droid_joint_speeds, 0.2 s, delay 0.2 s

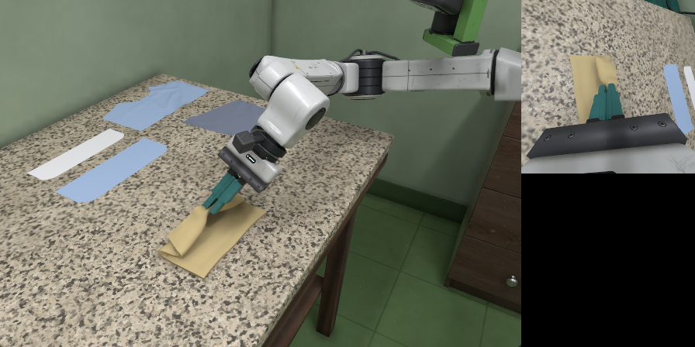R joints -44 75 -73 91 -129 71 -11, 321 659 823, -8 68 -73, 64 60 49, 4. Torso joints 208. Camera -249 731 1286, 79 -21 -57, -25 -97 2

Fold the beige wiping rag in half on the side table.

[0.00, 0.01, 0.00, 0.00, 0.00, 0.01, -0.01, 0.99, 0.000]
